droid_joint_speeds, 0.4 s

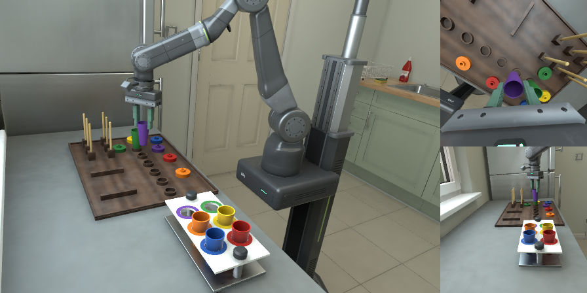R joints 19 33 84 0 63 -61, 506 -224 139, 0 0 -100, 67 -75 0, 40. Torso joints 455. Base. Camera 836 800 523, -49 -78 -39, -86 50 9

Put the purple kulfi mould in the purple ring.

[-0.44, -0.24, 0.09, 0.00, 0.15, 0.44, 0.73, 0.000, 0.000, 0.000, 0.000]
